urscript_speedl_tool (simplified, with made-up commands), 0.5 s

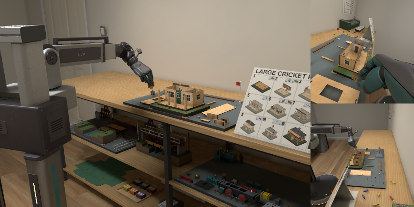R -48 410 1868, 29 93 23, 62 1 -78, 1, tips 15 39 121, 23 54 121, 7 55 123, -8 29 65, -17 31 58. Base. Camera 550, -1 27 96, 100 5 0

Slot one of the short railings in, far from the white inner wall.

speedl(in_tool([0.004, 0.122, 0.075, -0.01, -0.01, 0.05]), a=5)
rq_move(255)
set_thumb([0.000, 0.000, 0.000])
set_index([0.001, 0.002, 0.000])
set_middle([0.000, 0.000, 0.000])
set_ring([0.000, 0.000, 0.000])
set_little([0.000, 0.000, 0.000])
set_base([0.000, 0.000, 0.000])
